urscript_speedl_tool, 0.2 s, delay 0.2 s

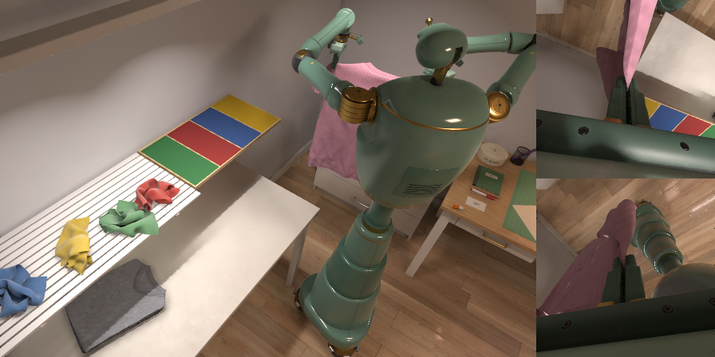R 754 823 1394, 0 100 1, 56 0 -83, 3. L 362 818 1567, 0 100 0, -40 0 -92, 3. Base. Camera 2302, 5 70 71, 100 -8 0

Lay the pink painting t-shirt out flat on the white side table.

speedl(in_tool([0.000, 0.000, 0.034, 0.00, 0.00, 0.00]), a=5) # right
rq_move(248) # right
speedl(in_tool([0.000, -0.001, 0.034, 0.00, 0.00, 0.00]), a=5) # left
rq_move(255) # left
set_base([0.000, 0.000, 0.00])
